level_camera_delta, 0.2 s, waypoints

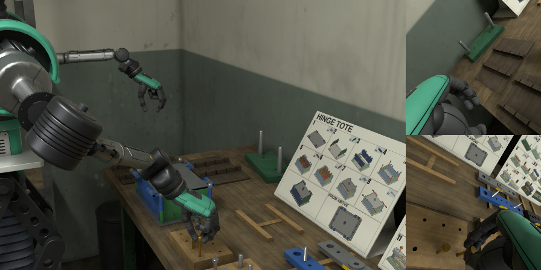R -10 588 1041, 0 100 0, 100 0 8, 3, tips 15 37 124, 23 54 125, 6 57 125, -9 40 62, -21 39 56. L -192 461 1764, 0 100 0, -100 0 0, 31, tips 15 -24 124, 23 -70 125, 6 -70 125, -10 -40 66, -21 -39 60. Base. Camera 664, 0 31 95, 100 0 0

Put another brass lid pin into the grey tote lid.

R499455500500499500497t501511496i499494498m500493497r499500496l500500497 L500500499499500500499t500500500i500500500m500500500r500500500l500500500 B500500500
